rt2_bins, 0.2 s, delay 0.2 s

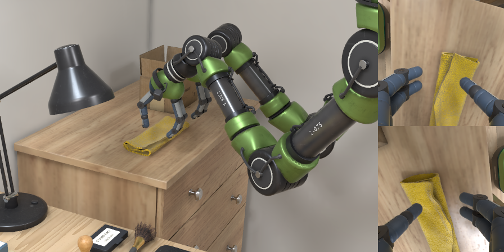R 639 -194 77, 15 0 -99, -97 18 -15, 54, tips 0 -36 146, 12 35 147, -12 35 147. L 638 -26 77, 15 1 -99, 99 7 15, 54, tips 0 36 146, 12 -35 147, -12 -35 147. Camera -26 1323 662, 37 -86 -36, -91 -41 5

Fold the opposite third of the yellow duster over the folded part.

0 122 123 150 128 127 121 114 128 126 127 128 130 127 128 130 127 122 133 149 128 126 128 113 128 130 128 128 126 128 128 125 128
